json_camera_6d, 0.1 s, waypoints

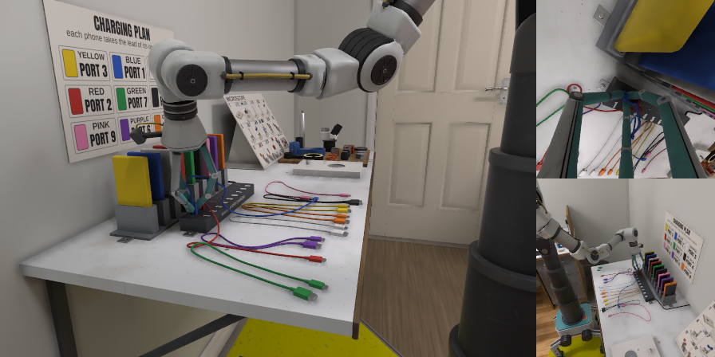R -159 58 739, -1 86 52, 26 -50 83, 0, tips 0 -9 196, 3 5 200, -3 4 199. Base. Camera 286, -2 -97 -25
{"arm": {"position": [-0.159, 0.058, 0.739], "rotation": [-0.966, -0.140, 0.219, 0.260, -0.499, 0.827], "gripper": 0.000, "thumb": [0.000, -0.009, 0.196], "index": [0.003, 0.005, 0.200], "middle": [-0.003, 0.004, 0.199]}, "base": [0.000, 0.000, 0.000]}

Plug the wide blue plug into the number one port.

{"arm": {"position": [-0.159, 0.059, 0.739], "rotation": [-0.966, -0.136, 0.221, 0.260, -0.498, 0.828], "gripper": 0.072, "thumb": [0.000, 0.025, 0.180], "index": [-0.044, -0.025, 0.165], "middle": [0.044, -0.025, 0.165]}, "base": [0.000, 0.000, 0.000]}
